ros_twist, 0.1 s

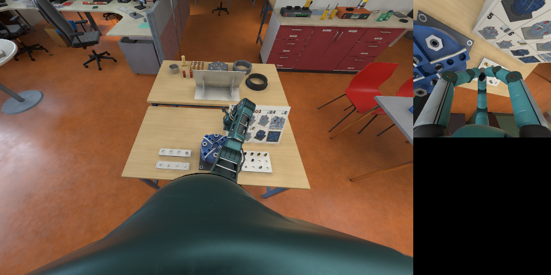R 564 -216 262, 10 -24 -96, -17 -96 22, 11, tips 0 -13 152, 12 7 152, -12 7 152. Camera 99 -7 960, 52 -5 -85, -9 -100 0

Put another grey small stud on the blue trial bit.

twist: {linear: {x: -0.014, y: 0.089, z: -0.017}, angular: {x: 0.35, y: 0.05, z: -0.57}}
gripper: {position: 0.000}
thumb: {thumb_x: 0.000, thumb_y: 0.000, thumb_z: 0.000}
index: {index_x: 0.000, index_y: 0.000, index_z: 0.000}
middle: {middle_x: 0.000, middle_y: 0.000, middle_z: 0.000}
